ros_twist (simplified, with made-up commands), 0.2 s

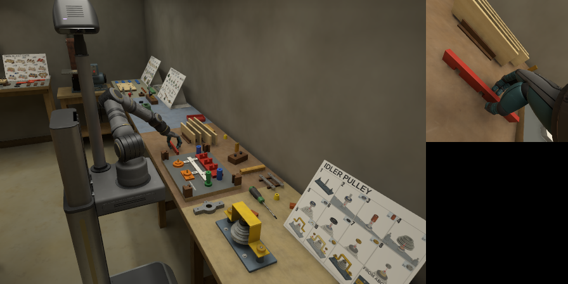R 358 366 25, 0 0 -100, 100 -1 0, 27, tips 12 19 104, 18 59 105, 4 59 105. Base. Camera -80 -1103 765, 39 82 -42, 91 -42 2

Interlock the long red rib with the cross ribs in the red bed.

twist: {linear: {x: 0.000, y: 0.000, z: 0.000}, angular: {x: 0.00, y: 0.00, z: 0.00}}
gripper: {position: 0.022}
thumb: {thumb_x: 0.000, thumb_y: 0.016, thumb_z: -0.002}
index: {index_x: 0.000, index_y: -0.020, index_z: 0.000}
middle: {middle_x: 0.000, middle_y: -0.022, middle_z: 0.000}
cmd_vel: {linear: {x: 0.000, y: 0.000}, angular: {z: 0.00}}
